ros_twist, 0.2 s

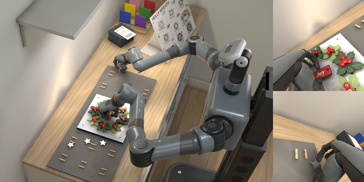R 621 -318 12, 0 0 -100, 72 -70 0, 5, tips 17 30 107, 25 59 109, 6 44 67, -13 41 60. L 574 46 40, -11 1 -99, -99 -12 11, 11, tips 17 -26 108, 26 -64 110, 6 -44 63, -14 -42 57. Base. Camera 241 1154 1486, 12 -67 -73, -96 -26 7

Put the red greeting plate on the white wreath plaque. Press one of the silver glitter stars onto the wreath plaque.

right_twist: {linear: {x: 0.000, y: 0.000, z: 0.000}, angular: {x: 0.00, y: 0.00, z: 0.00}}
right_gripper: {position: 0.000}
right_thumb: {thumb_x: 0.000, thumb_y: 0.000, thumb_z: 0.000}
right_index: {index_x: 0.000, index_y: 0.000, index_z: 0.000}
right_middle: {middle_x: 0.000, middle_y: 0.000, middle_z: 0.000}
right_ring: {ring_x: 0.000, ring_y: 0.000, ring_z: 0.000}
left_twist: {linear: {x: 0.001, y: 0.006, z: -0.002}, angular: {x: -0.04, y: -0.19, z: -0.13}}
left_gripper: {position: 0.000}
left_thumb: {thumb_x: 0.000, thumb_y: 0.000, thumb_z: 0.000}
left_index: {index_x: 0.000, index_y: 0.000, index_z: 0.000}
left_middle: {middle_x: 0.000, middle_y: 0.000, middle_z: 0.000}
left_ring: {ring_x: 0.000, ring_y: 0.000, ring_z: 0.000}
cmd_vel: {linear: {x: 0.000, y: 0.000}, angular: {z: 0.00}}
